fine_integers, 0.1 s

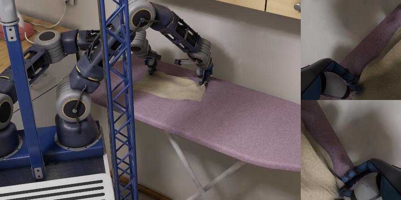R 396 -631 892, 0 -1 -100, 87 -50 0, 8, tips 12 24 104, 20 45 106, 5 43 105, -8 34 55. L 512 -454 893, 0 0 -100, -83 55 0, 0, tips 13 -30 105, 21 -41 105, 6 -44 107, -8 -33 56. Camera -1206 -165 1906, 82 -13 -55, -18 -98 -3
39640,-63095,89178,27118,15758,-28,789,1234,2369,10369,2012,4508,10581,483,4329,10531,-812,3411,5509,51208,-45402,89332,-14877,27653,-59,0,1253,-3020,10542,2118,-4079,10515,601,-4384,10706,-819,-3345,5589

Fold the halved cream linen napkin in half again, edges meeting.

39559,-63058,89261,27493,15980,-432,646,1235,2015,10437,2012,3908,10481,483,3829,10531,-813,3367,5485,51217,-45325,89218,-14993,27863,755,0,1353,-4520,10042,1818,-3379,10215,501,-3484,10206,-819,-3345,5389
